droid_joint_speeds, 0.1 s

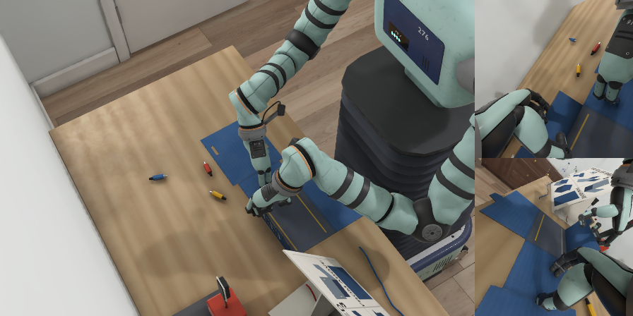R joints 25 14 -22 102 71 -96 -6, 433 -49 774, 0 0 -100, 34 94 0, 40, tips 13 14 104, 17 66 105, 4 66 105. L joints 38 16 -30 105 56 -118 71, 478 67 831, -16 4 -99, -96 23 17, 23, tips 13 -15 90, 13 -64 91, 5 -37 62. Torso joints 235. Base. Camera 789 635 2042, -22 -50 -84, -88 48 -6

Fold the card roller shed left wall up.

[0.00, 0.00, 0.00, 0.00, 0.00, 0.00, 0.00, 0.44, 0.000, 0.000, 0.000, 0.000, 0.000, 0.000, 0.000, 0.000, 0.000, -0.14, 0.00, -0.03, 0.21, 0.01, -0.14, 0.11, 0.72, 0.000, 0.000, 0.000, 0.000, 0.000, 0.000, 0.000, 0.000, 0.000, 0.000, 0.000, 0.000, 0.00]
